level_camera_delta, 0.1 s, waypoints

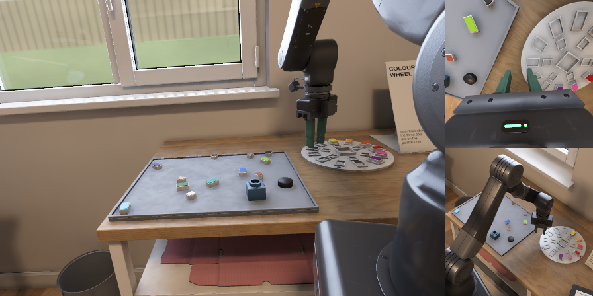R 244 233 692, 1 100 0, 83 -1 56, 33. Base. Camera 312, -2 32 95, 100 7 0

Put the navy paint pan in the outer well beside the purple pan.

R433500506500496501500 B500500500
